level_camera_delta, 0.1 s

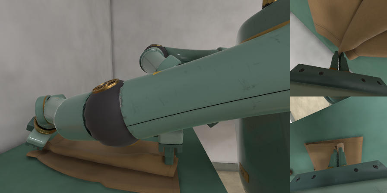R 58 204 382, 3 95 32, -11 32 -94, 4. L -362 219 528, -56 64 52, -10 57 -81, 4. Base. Camera 259, 0 12 99, 100 1 0

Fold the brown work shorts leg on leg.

R503481519498500500496 L501492504499499501496 B500500500
